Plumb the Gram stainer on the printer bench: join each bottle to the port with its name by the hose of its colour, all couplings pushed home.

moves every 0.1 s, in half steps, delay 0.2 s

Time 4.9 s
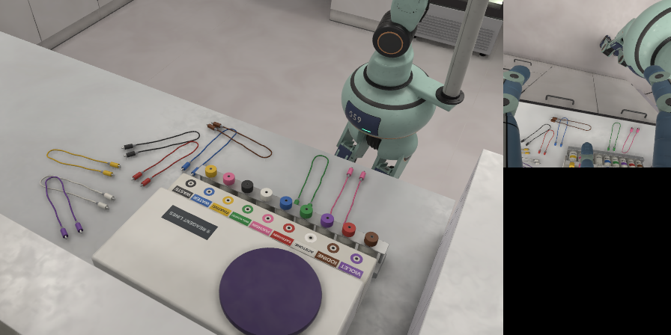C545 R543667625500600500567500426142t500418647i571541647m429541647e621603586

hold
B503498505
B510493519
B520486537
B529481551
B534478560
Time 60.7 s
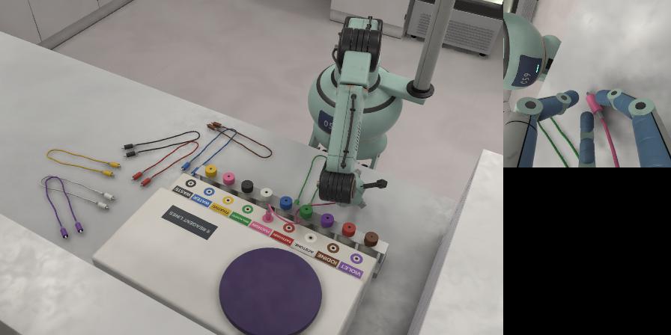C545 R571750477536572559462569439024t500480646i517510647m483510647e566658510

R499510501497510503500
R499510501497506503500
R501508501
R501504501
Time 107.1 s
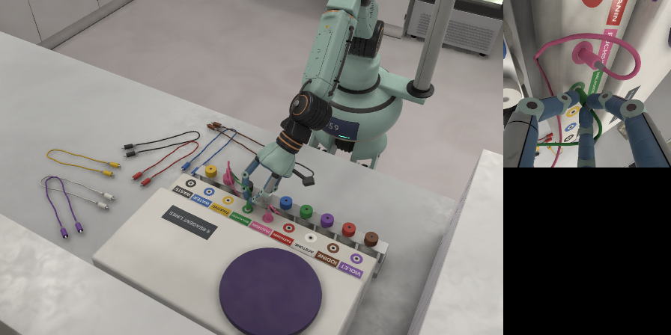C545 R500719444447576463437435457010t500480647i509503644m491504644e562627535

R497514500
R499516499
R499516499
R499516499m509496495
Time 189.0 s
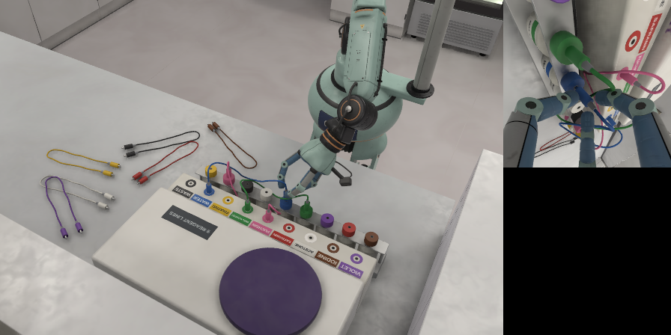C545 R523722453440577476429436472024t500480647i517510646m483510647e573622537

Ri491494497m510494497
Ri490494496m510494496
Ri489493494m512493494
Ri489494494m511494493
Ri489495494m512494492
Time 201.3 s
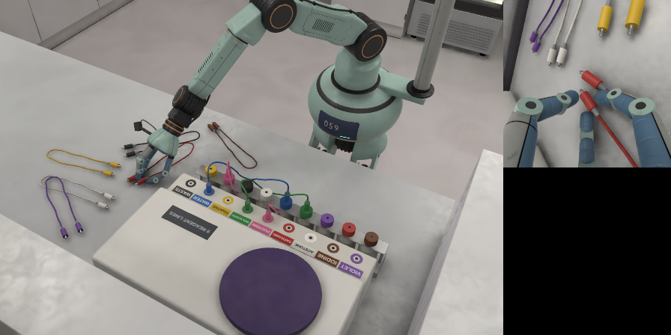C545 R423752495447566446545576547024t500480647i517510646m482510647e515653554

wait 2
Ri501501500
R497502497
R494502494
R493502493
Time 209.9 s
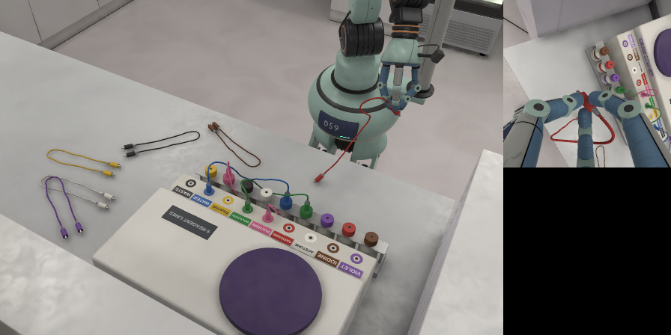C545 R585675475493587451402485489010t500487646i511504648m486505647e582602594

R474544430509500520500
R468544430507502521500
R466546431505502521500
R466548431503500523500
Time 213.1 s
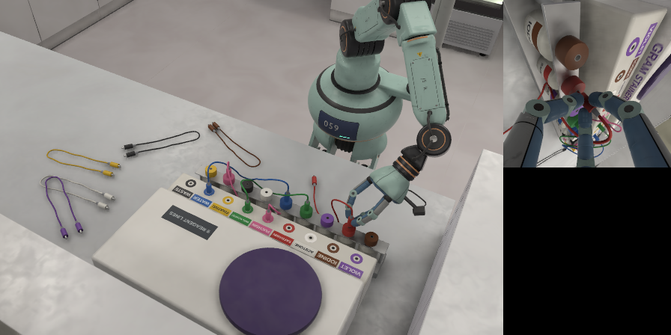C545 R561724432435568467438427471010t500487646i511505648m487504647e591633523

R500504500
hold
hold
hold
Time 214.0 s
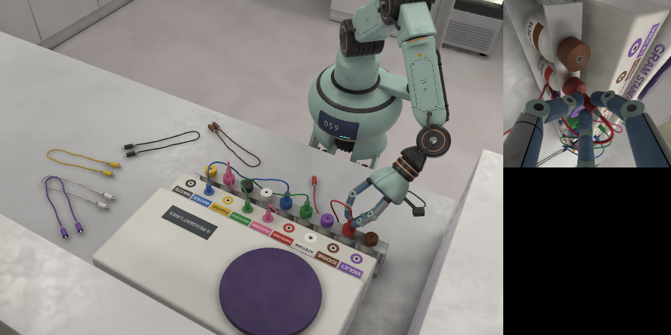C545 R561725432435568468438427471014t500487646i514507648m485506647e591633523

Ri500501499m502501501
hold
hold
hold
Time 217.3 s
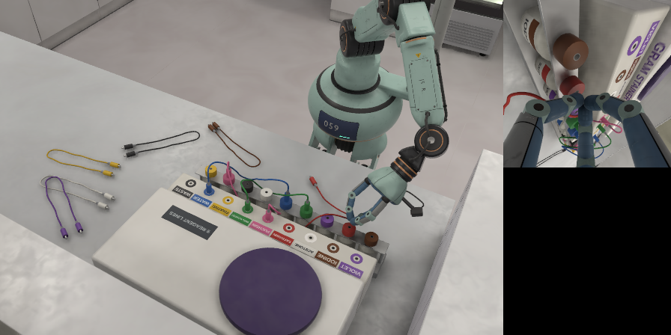C545 R560725431435568468438427471001t500487647i506501643m494501643e591633523

R506488503513492504500
R509480506518488507500i510507503
R513476507526484508500
R513474510528484505500
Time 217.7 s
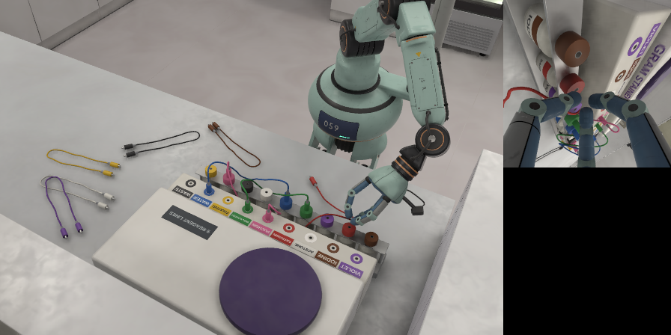C545 R561723432434569469440428466015t500482647i512507646m487507646e591633523

R511474511528484505500
R509474511528482505500
R507474513530482504500
R507474515528484502500
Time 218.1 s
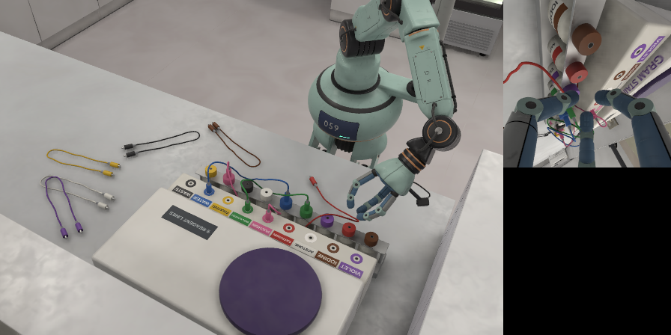C545 R563718434435571475449434445024t500480647i517510647m483509647e592631525

R507476518527484501500
R506478520528482500500
R505478521530482498500
R502478524530482498500
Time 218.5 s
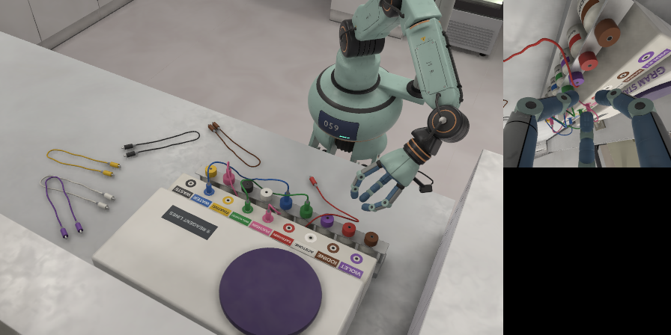C545 R565713438436575482459447425024t500480647i517510647m482509647e592629527

R500482525528484497500
R499484527528484497500
R496488530528484497500
R495494534530484495500
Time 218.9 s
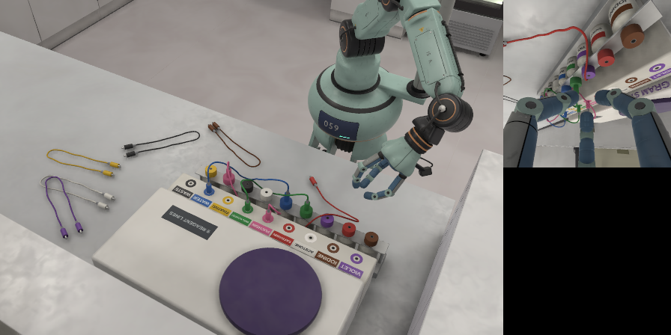C545 R566708443439579490470466411024t500480647i517510647m482509647e592627529

R491498538531486494500
R486500543530486492500
R485504544530488492500
R479510547531490491500
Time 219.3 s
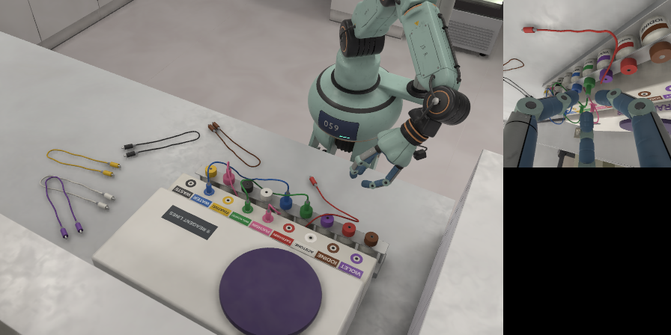C545 R565706451443582501481488403024t500480647i517510647m482509647e590625531

R475516548531490491500
R472520551531490491500
R471522553532492490500
R470526554532494490500
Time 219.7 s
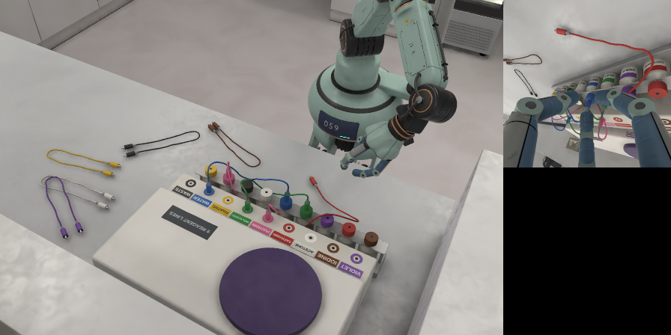C545 R560709462447584514490511401024t500480647i517510647m482509647e587624533

R471528553531496488500
R471532550531496485500
R474536547531496485500
R477540541529496484500
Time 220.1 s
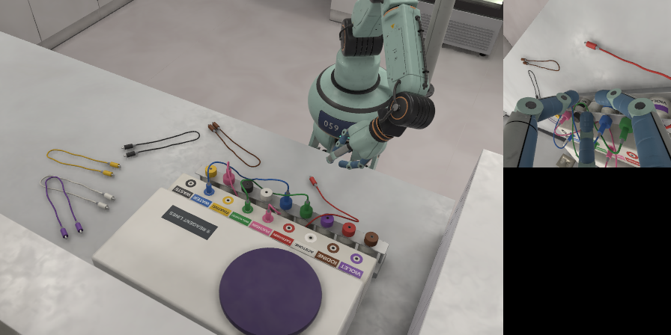C545 R554714474453582532498535406024t500480647i517510647m482509647e583624532

R481542537528496483500
R485548533528496483500
R488552527528496483500
R489560520527496481500
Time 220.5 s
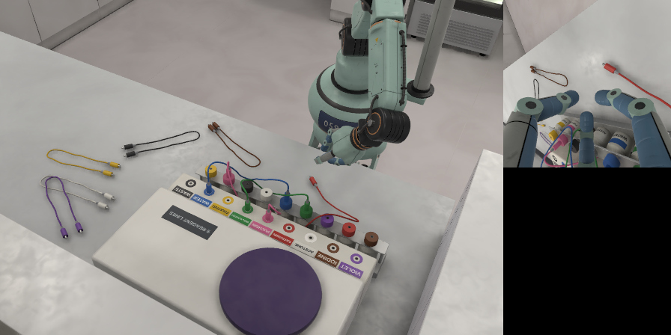C545 R549723484462579548507555416024t500480647i517510647m482509647e579629528

R489570517525496480500
R492572514522498483500
R495570511517500488500
R497554506511500494500
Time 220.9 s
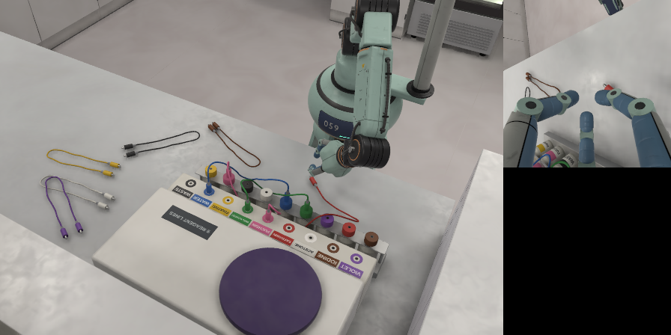C545 R547736490471572563518569430024t500480647i517510647m482509647e574639519

R499536501507500496500
R500518500
hold
hold
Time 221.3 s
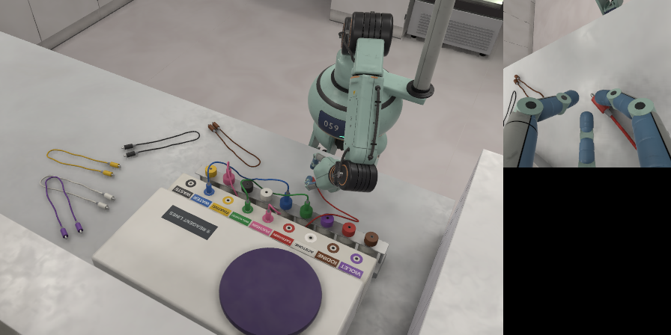C545 R546748491475567570523574437024t500480647i517510647m482509647e572650513

hold
R500502500501500501500
R499506499
R500510497
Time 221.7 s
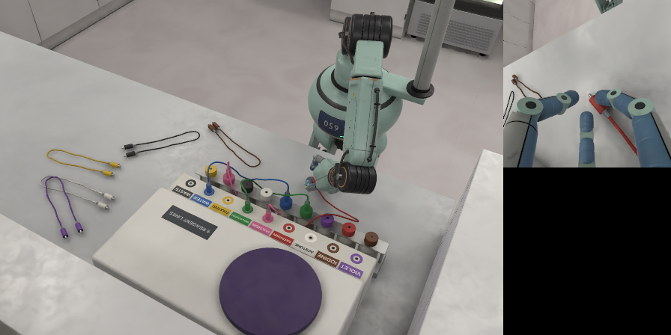C545 R546748491476567570523574437024t500480647i517510647m482509647e572650513

R500510497501502501500
R500510497
R499510499
R500508500
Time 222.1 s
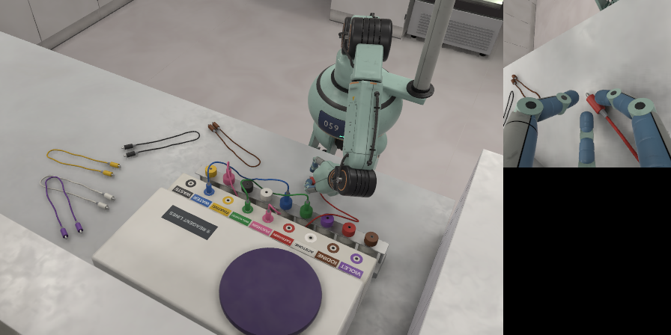C545 R546750491475566571522575438024t500480647i517510647m482509647e571652512

R500508500
R500506500
R499504501
hold
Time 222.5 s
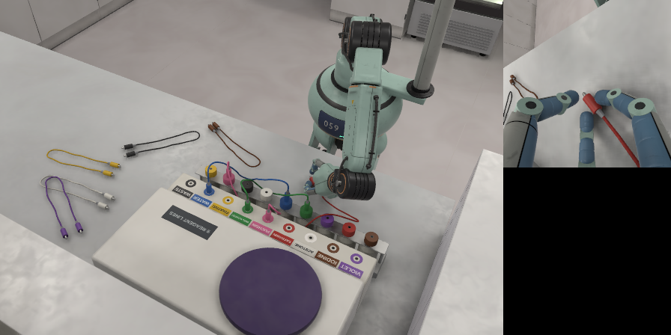C545 R546752491475566571521575438024t500480647i517510647m482509647e571654511

hold
hold
Ri494497501m506497501
hold
hold
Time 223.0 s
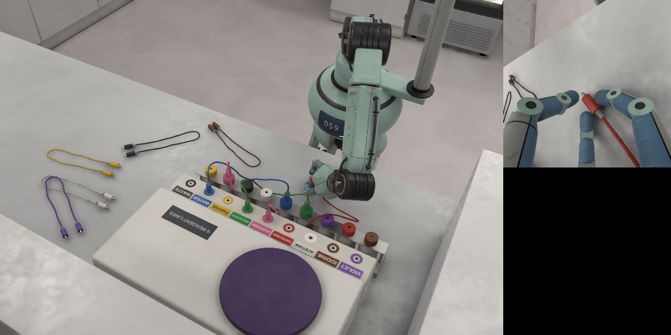C545 R546752491475566571521575438024t500480647i517510647m482509647e571654511

Ri493496499m508496499
Ri492496498m508496498
Ri491496498m509497498
Ri490497497m511498497
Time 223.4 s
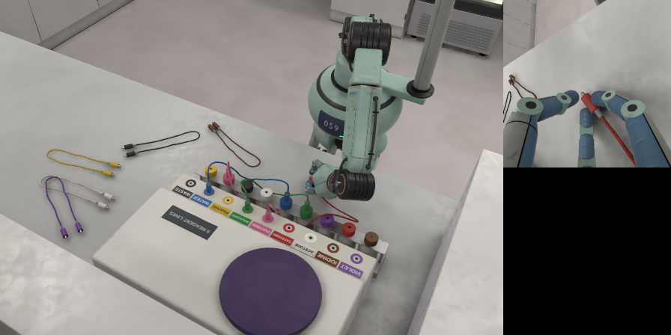C545 R546752491475566571521575438017t500480647i513506649m487506649e571654511

hold
hold
Rt500507500i488496494m512496494
Ri486495493m514496493
hold
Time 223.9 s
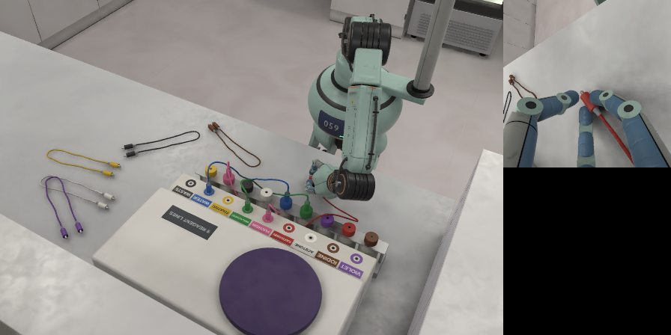C545 R546752491475566571521575438015t500480646i513505650m488505650e571654511

Ri486498494m513498494
Rm513499495
hold
hold
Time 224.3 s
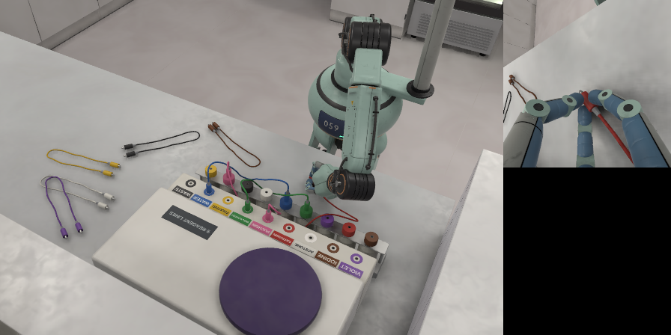C545 R546752491475566571521575438009t500487646i513503649m489503649e571654511

hold
hold
R500496500
R500492500
R500484500497500500500
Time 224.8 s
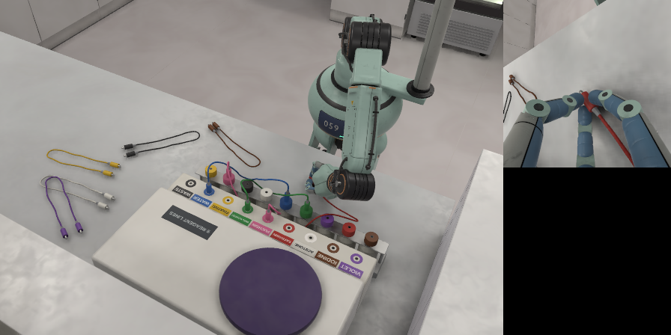C545 R546752491475566571521575438010t500487646i512503649m488503649e571654511

R501474499496500501500
R501456499492500503500
R501438496489500503500
R501430493486502503500
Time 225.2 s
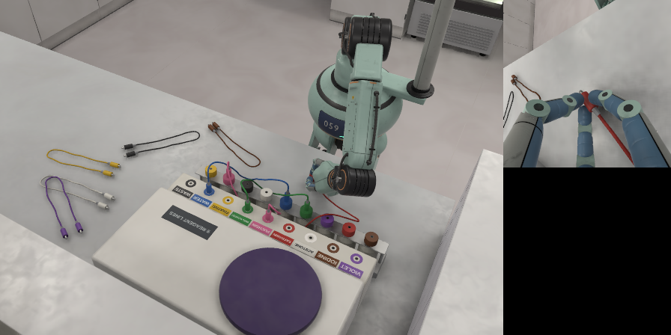C545 R546749491475567570521574437010t500487646i512503649m488503649e572651512

R503428491483502506500
R504430487480502506500
R505432483479504507500
R505434480479504507500
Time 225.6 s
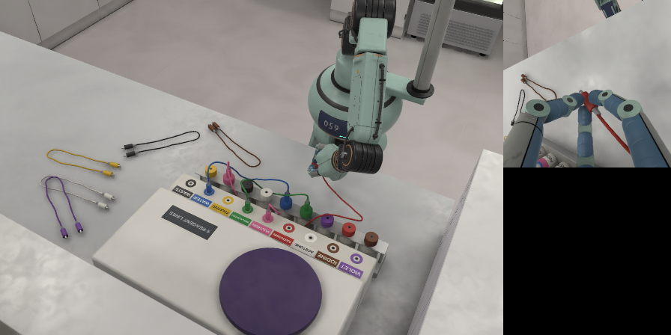C545 R546735489473573562518568429010t500487646i512503649m488503649e573639520

R505434477476504507500
R507434476473504507500
R507436476473506507500
R507438473473506507500
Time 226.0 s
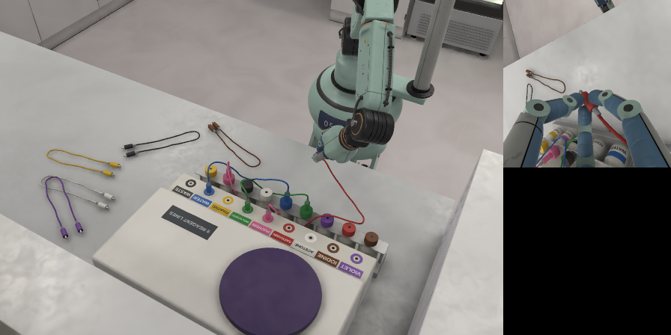C545 R547720484471582550513555417009t500487646i512503649m488503649e576628529

R505438472470508508500
R504440470470508508500
R504442470470510508500
R502442466469512506500
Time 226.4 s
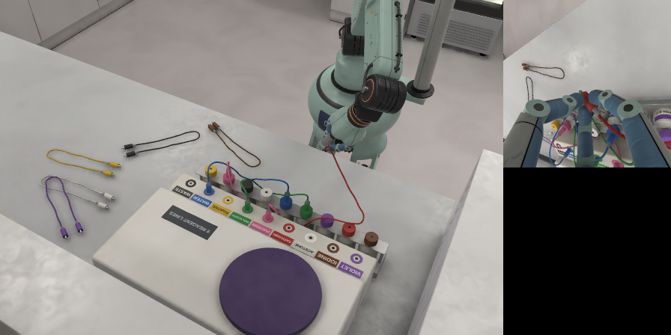C545 R549706478468589533506536407009t500487646i512503649m488503649e578620538

R497446466470512505500
R495450465469512503500
R495452462468512505500
R495452459470514505500
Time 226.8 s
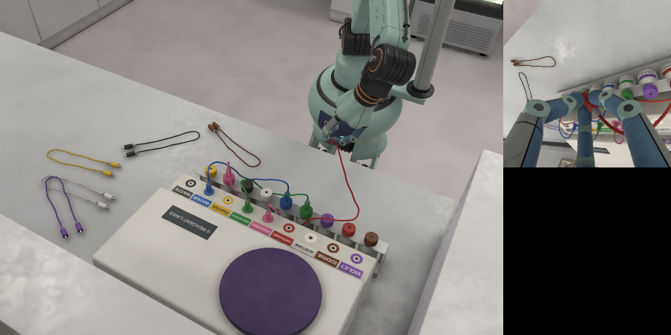C545 R549694470465593515496515401009t500487646i512503649m488503649e579616545

R497452455470514502500
R494456449470512502500
R489458448470512502500
R489458451473512502500
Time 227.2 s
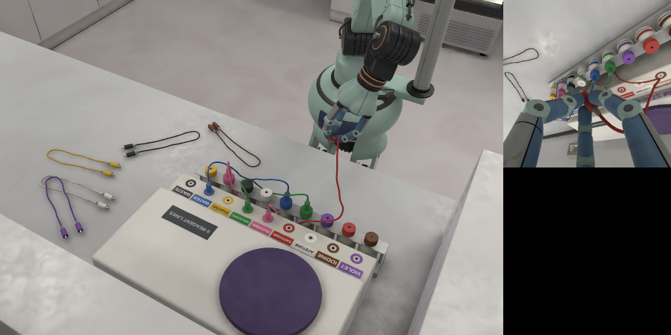C545 R548683461464593497486491401009t500487646i512503649m488503649e579614548

R489454453475510500500
R491450458475508500500
R491448463476508502500
R492444470476506502500
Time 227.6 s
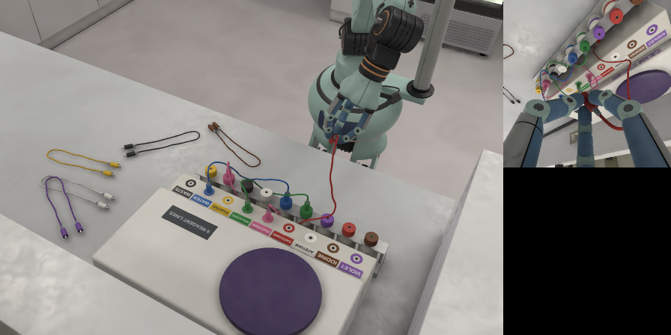C545 R546673449462591481478471407009t500487646i512503649m488503649e579614547

R495440476477506500500
R497436480477504500500
R497434480480504500500
R497432483482504502500
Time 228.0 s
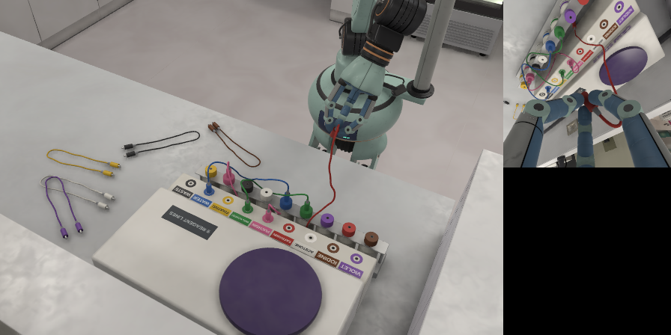C545 R544661442460586468473456415009t500487646i512503649m488503649e579614548

R497432486482502502500
R497434492482500502500
R496434493482502502500
R497432494482502502500
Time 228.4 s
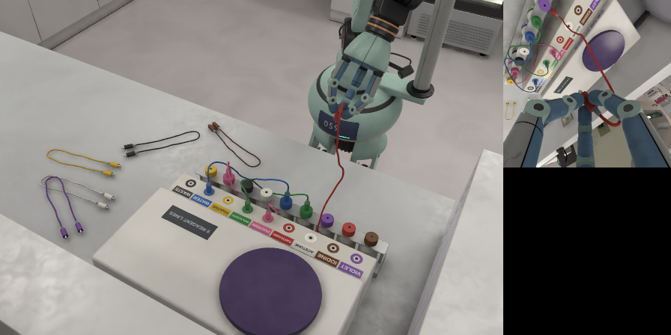C545 R543646438459580457471444423009t500487646i512503649m488503649e579613549

R500434494482500502500
R500438497484500502500
R501442499486500500500
R501458499489500500500
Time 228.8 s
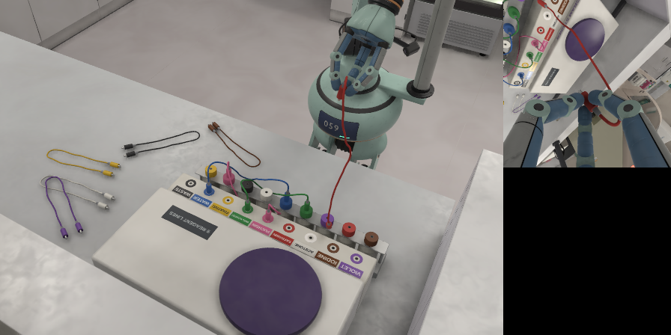C545 R543631436458574447471434431009t500487646i512503649m488503649e580612551

R501472499493500502500
R500486500496500501500
hold
R500500500
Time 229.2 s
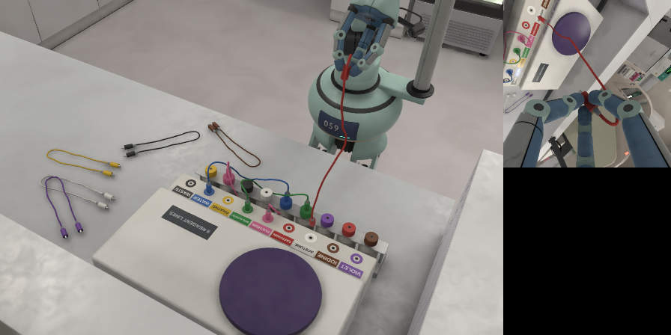C545 R543621436458569441471428437009t500487646i512503649m488503649e580612552

hold
hold
hold
hold
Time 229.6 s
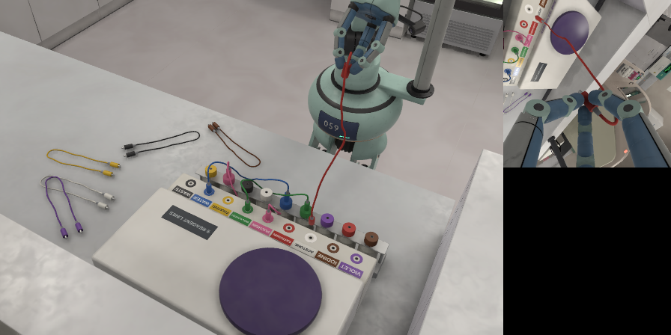C545 R543620436457568441471428437009t500487646i512503649m488503649e580612552

hold
hold
hold
hold
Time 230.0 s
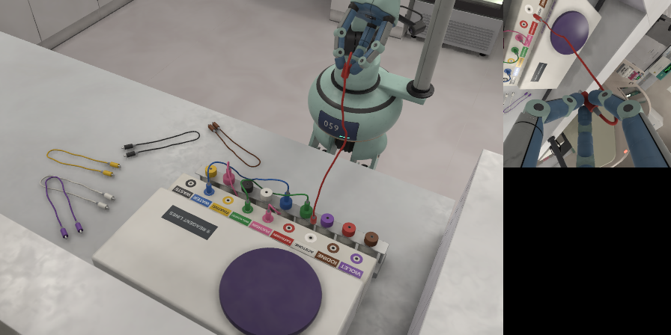C545 R543620436457568441471428437009t500487646i512503649m488503649e580612552

hold
hold
hold
hold
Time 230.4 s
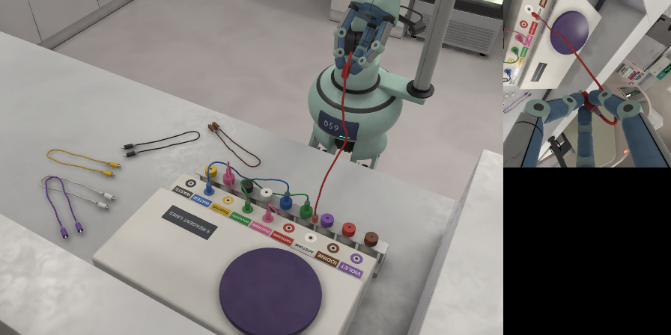C545 R543620436457568441471428437009t500487646i512503649m488503649e580612552

hold
hold
hold
hold
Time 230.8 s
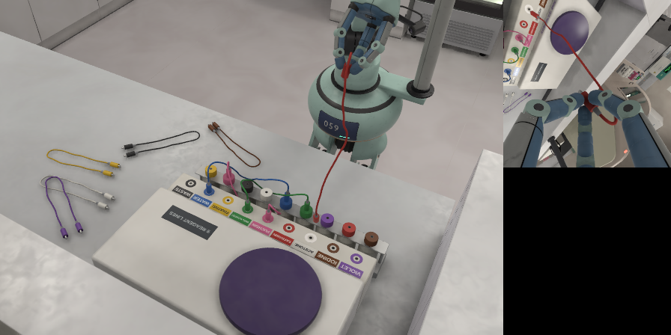C545 R543620436457568441471428437009t500487646i512503649m488503649e580612552

hold
hold
hold
hold
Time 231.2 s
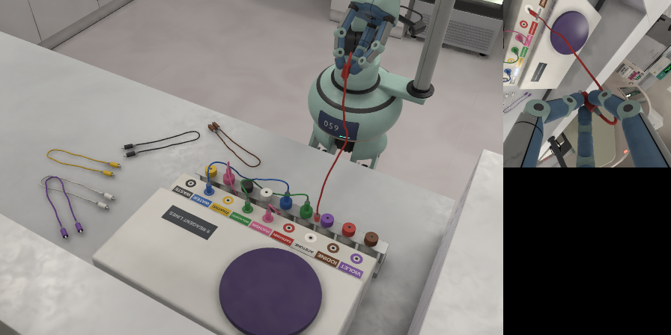C545 R543620436457568441471428437009t500487646i512503649m488503649e580612552

hold
hold
hold
hold
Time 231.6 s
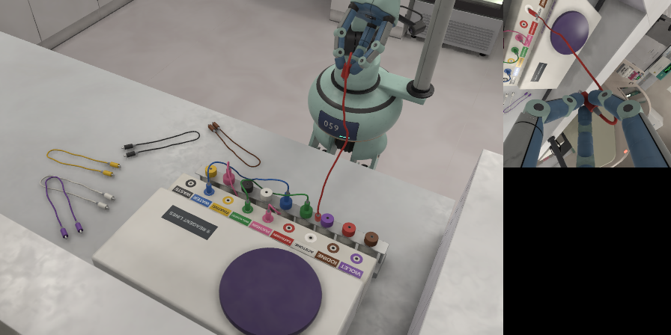C545 R543620436457568441471428437009t500487646i512503649m488503649e580612552

hold
hold
hold
hold
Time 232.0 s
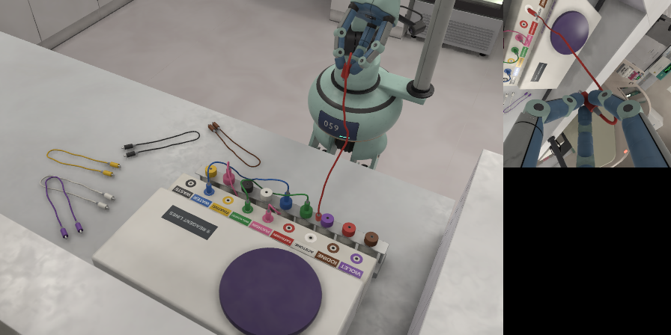C545 R543620436457568441471428437009t500487646i512503649m488503649e580612552

hold
hold
hold
hold
